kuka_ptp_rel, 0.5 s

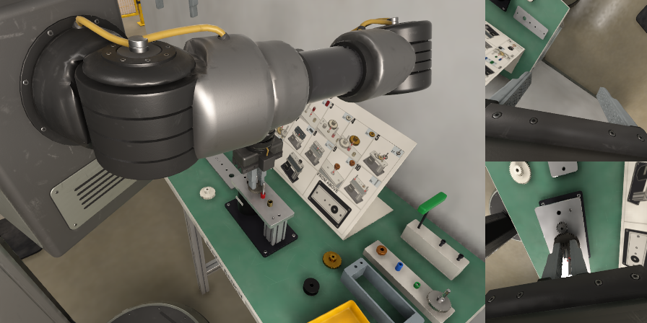R joints 83 26 -114 118 -68 -17 -68, 401 -186 957, -1 1 -100, 92 -40 -1, 14. L joints 117 18 -110 81 -83 27 150, 582 189 1256, 0 0 -100, 0 100 0, 110. Torso joints 899. Base. Camera -92 -473 1554, 61 41 -68, 55 -83 0

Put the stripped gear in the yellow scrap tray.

R: PTP_REL {A1 3.21, A2 0.23, A3 1.37, A4 3.33, A5 -2.32, A6 2.50, A7 3.30}
R: GRIP(0.3)
